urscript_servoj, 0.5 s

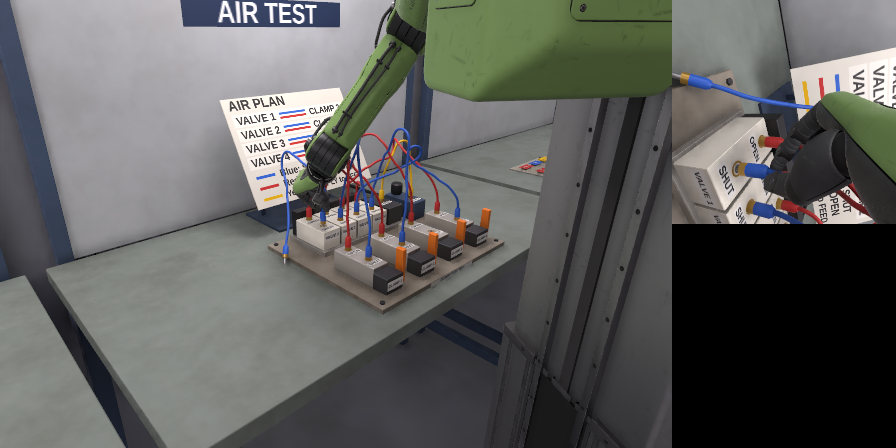R joints -55 66 97 -65 79, 123 -627 977, -50 -43 -75, 70 -71 -5, 0, tips 21 38 124, 22 56 124, 6 33 91, -11 41 109. Torso joints 932. Base. Camera 300 370 1361, -19 -90 -39, -98 20 0
servoj([-0.9573, 1.1519, 1.6863, -1.1281, 1.3791])
rq_move(255)
set_thumb([0.021, 0.038, 0.124])
set_index([0.022, 0.056, 0.124])
set_middle([0.006, 0.033, 0.091])
set_ring([-0.011, 0.041, 0.109])
set_torso([0.932])
set_base([0.000, 0.000, 0.0000])

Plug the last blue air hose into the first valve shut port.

servoj([-0.9593, 1.1545, 1.6841, -1.1248, 1.3823])
rq_move(254)
set_thumb([0.021, 0.058, 0.117])
set_index([0.020, 0.040, 0.117])
set_ring([-0.011, 0.040, 0.109])
set_torso([0.927])
set_base([0.000, 0.000, 0.0001])
